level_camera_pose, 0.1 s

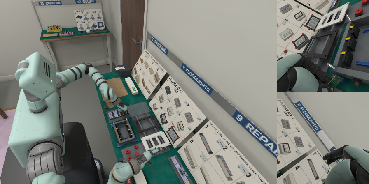R 115 748 348, 71 64 29, 52 -75 40, 81, tips 13 -10 103, 18 89 104, 3 90 105. L -75 872 710, 0 100 0, -98 0 18, 2, tips 13 -31 105, 18 -44 106, 3 -48 106. Base. Camera 920, 3 67 74, 100 -4 0
R529687337571564529552425540081t500500500i500500500m500500500 L481718428500600500402500518002t500500500i500500500m500500500 B500500500

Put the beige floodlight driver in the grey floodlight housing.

L481718428502600500401502516000t501491498i500506498m500503499
